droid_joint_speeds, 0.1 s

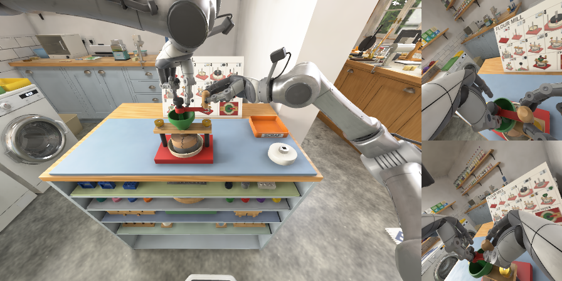R joints 61 52 -29 113 -99 48 -95, 548 14 221, -14 93 -34, 99 15 0, 17, tips 15 31 134, 26 65 135, 7 63 135, -11 47 60. L joints 124 52 -83 120 102 -107 135, 539 94 223, 0 0 -100, -68 -74 0, 29, tips 13 -20 134, 16 -82 136, 7 -47 80, -11 -43 71. Torso joints 556. Camera 141 0 385, 77 1 -63, 2 -100 0

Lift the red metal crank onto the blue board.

[0.00, 0.00, 0.00, 0.00, 0.00, 0.00, 0.00, 0.98, 0.000, 0.000, 0.000, 0.000, 0.000, 0.000, 0.000, 0.000, 0.000, 0.000, 0.000, 0.000, 0.15, 0.23, -0.20, 0.21, -0.15, 0.46, -0.63, 0.72, 0.000, 0.000, 0.000, 0.000, 0.000, 0.000, 0.000, 0.000, 0.000, 0.000, 0.000, 0.000, -0.001]
